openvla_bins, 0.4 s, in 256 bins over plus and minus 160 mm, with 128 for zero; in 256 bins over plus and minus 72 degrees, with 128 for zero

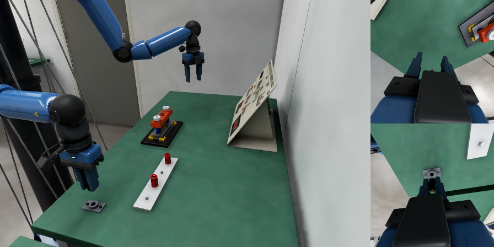R -263 168 628, 3 89 46, 96 10 -27, 18. L 40 -221 1117, 3 89 46, -90 23 -38, 50. Base. Camera 512, -3 -89 -46

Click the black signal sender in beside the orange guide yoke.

146 80 143 128 128 128 0 128 128 128 128 128 128 136 128 128 128
